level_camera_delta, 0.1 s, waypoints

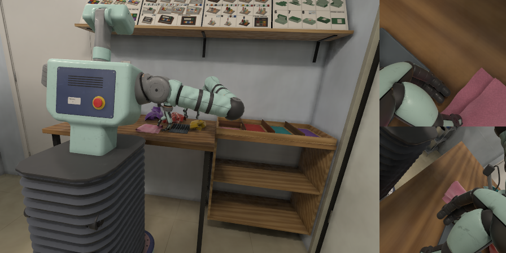R 25 224 1021, 1 100 0, -99 1 15, 44, tips 13 11 105, 18 67 105, 3 68 105. L -164 333 1142, -64 75 13, -74 -66 15, 28, tips 13 -19 105, 18 -60 105, 4 -59 105. Base. Camera 1158, 2 27 96, 100 -6 0

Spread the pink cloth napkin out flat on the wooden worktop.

R500501500500500501499t500500500i500500500m500500500 L494502500496500482501t500500500i500500500m500500500 B501500500
